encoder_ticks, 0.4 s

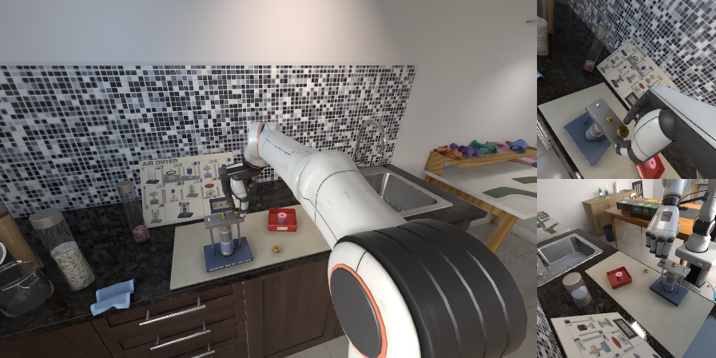R joints -3 3 93 0 59 -44, 640 99 198, 0 -1 -100, 91 42 -1, 22, tips 22 37 176, 22 97 178, 9 62 105, -14 57 94, -30 56 84. Torso joints 430. Camera 30 136 618, 86 -20 -46, -23 -97 0
2012,2078,3109,2052,2718,1542,22,22,37,176,22,97,178,9,62,105,-14,57,94,-30,56,84,430

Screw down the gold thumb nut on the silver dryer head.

2077,2178,2992,2169,2957,1046,21,21,37,176,22,96,178,9,61,105,-14,57,94,-30,56,84,430
